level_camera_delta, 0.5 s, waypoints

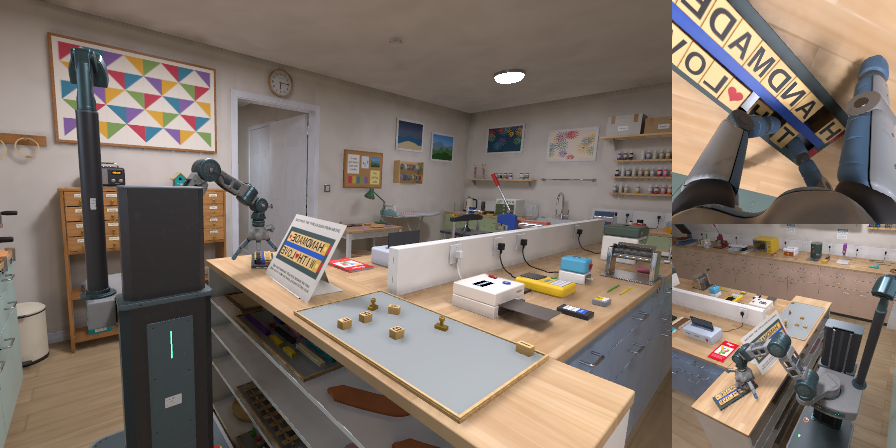R -365 382 1582, 0 100 0, 23 0 -97, 21, tips 0 -20 157, 118 0 144, 0 20 157, -114 0 146. Base. Camera 417, 0 13 99, 100 -3 0

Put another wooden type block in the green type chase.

R498500507500500500485t500502499i500500499m500497499r500500500 B500500500
